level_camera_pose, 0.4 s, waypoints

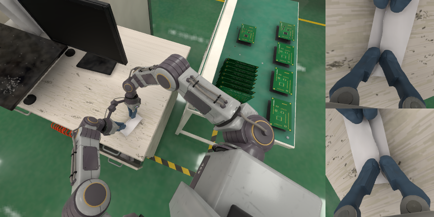R -163 652 215, -12 84 -53, -70 31 64, 2. L -209 652 158, 46 86 21, 72 -22 -66, 1. Base. Camera 682, 0 93 36, 100 0 0
R459663304488584447430531564002 L448663289546586521572478434001 B500500500

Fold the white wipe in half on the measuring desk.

R458662305481587454427519566030 L446662291540588527573487433030
